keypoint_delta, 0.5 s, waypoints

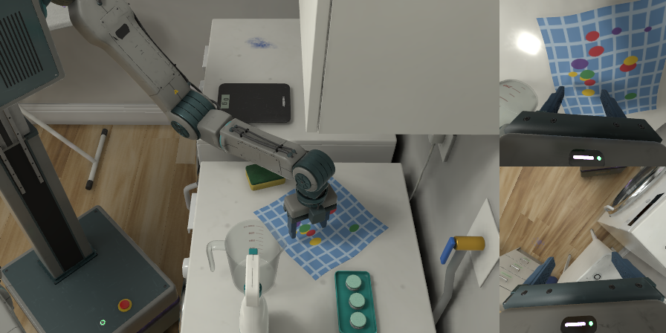R -308 922 240, 0 100 0, 73 0 69, 110. L 114 1055 710, 0 100 0, 93 0 37, 70. Camera 1102, -2 76 65, 100 2 0

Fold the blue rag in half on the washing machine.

R500500500500501499500501499 L527484445505500454494500546
